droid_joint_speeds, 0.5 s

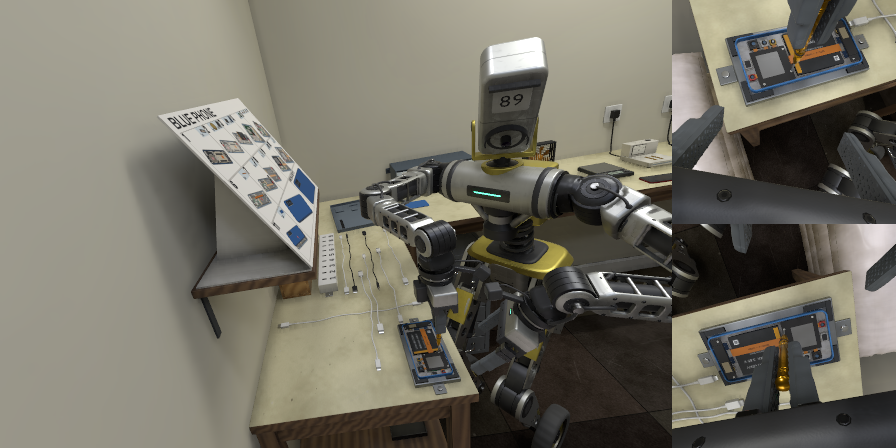R joints 95 -4 -88 68 -86 93 -70, 452 84 99, 0 0 -100, 61 79 0, 10. L joints 53 65 -53 120 90 -63 -19, 419 164 68, 25 -56 -79, -92 -40 0, 107. Torso joints 331. Base. Camera 899 425 612, -51 -75 -41, -77 62 -17

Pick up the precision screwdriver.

[-0.01, 0.02, 0.01, 0.02, 0.00, 0.01, -0.52, 1.00, 0.00, 0.00, 0.00, 0.00, 0.00, 0.00, 0.00, 0.02, 0.000, 0.000, 0.000, 0.000]
